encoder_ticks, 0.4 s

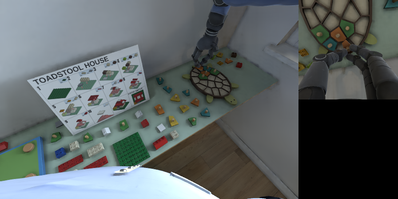R joints 108 27 -116 93 -72 15 39, 831 -145 77, 0 0 -100, -42 91 0, 0, tips 0 -14 176, 15 12 178, -15 4 176. Torso joints 605. Base. Camera 128 12 610, 56 13 -82, 22 -97 0
3281,2358,723,3104,1232,2218,2494,0,0,-14,176,15,12,178,-15,4,176,605,0,0,2048

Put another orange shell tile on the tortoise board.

3264,2357,721,3103,1246,2207,2508,0,0,-9,174,15,4,175,-15,4,176,608,0,0,2048
